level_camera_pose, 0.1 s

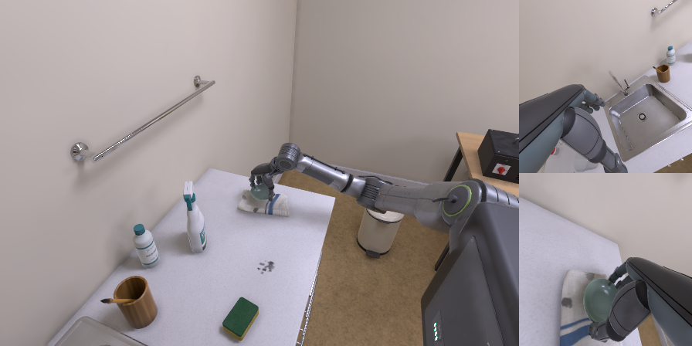R 4 763 903, 0 100 0, -71 0 71, 53, tips 19 7 148, 18 103 149, 8 53 75, -12 51 67, -26 49 60. L -152 310 -90, 0 100 0, 93 0 -37, 114, tips 18 13 147, 25 -124 148, 5 -124 149, -15 -125 145, -33 -123 122. Camera 822, 0 59 81, 100 1 0
R501691476500600500429500571053t500500500i500500500m500500500r500500500l500500500 L462578228500600500593500463114t500500500i500500500m500500500r500500500l500500500

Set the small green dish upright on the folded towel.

R501693476500600501418500557038t501512500i501489500m500499501l501499501
